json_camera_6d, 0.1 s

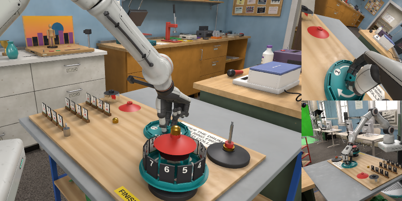R 65 102 973, -2 94 34, 50 -28 82, 25, tips 21 42 177, 34 88 179, 9 89 178, -14 57 91, -30 56 82. Base. Camera 465, 2 -94 -34
{"arm": {"position": [0.065, 0.102, 0.973], "rotation": [-0.866, -0.186, 0.464, 0.499, -0.283, 0.819], "gripper": 0.025, "thumb": [0.021, 0.042, 0.177], "index": [0.034, 0.088, 0.179], "middle": [0.009, 0.089, 0.178], "ring": [-0.014, 0.057, 0.091], "little": [-0.030, 0.056, 0.082]}, "base": [0.000, 0.000, 0.000]}

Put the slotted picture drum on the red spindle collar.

{"arm": {"position": [0.066, 0.081, 0.965], "rotation": [-0.858, -0.182, 0.481, 0.514, -0.279, 0.811], "gripper": 0.010, "thumb": [0.023, 0.062, 0.172], "index": [0.032, 0.077, 0.176], "middle": [0.008, 0.081, 0.175], "ring": [-0.014, 0.057, 0.087], "little": [-0.029, 0.057, 0.078]}, "base": [0.000, 0.000, 0.000]}
